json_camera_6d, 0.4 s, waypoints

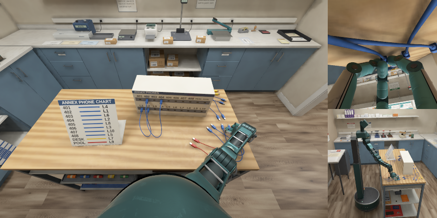R 444 125 846, 1 -13 99, -68 -73 -9, 9, tips 0 -9 153, 16 9 154, 10 -6 134. Base. Head 0 50. Camera 749, 0 -64 -77
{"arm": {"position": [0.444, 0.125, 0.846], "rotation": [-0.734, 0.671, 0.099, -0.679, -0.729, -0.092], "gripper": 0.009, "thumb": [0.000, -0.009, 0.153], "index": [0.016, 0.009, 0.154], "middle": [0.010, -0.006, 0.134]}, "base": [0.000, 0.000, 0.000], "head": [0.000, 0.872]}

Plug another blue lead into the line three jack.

{"arm": {"position": [0.441, 0.102, 0.793], "rotation": [-0.741, 0.653, 0.157, -0.671, -0.732, -0.121], "gripper": 0.000, "thumb": [0.000, 0.001, 0.147], "index": [0.004, 0.002, 0.148], "middle": [0.010, -0.006, 0.133]}, "base": [0.000, 0.000, -0.001], "head": [0.001, 0.872]}
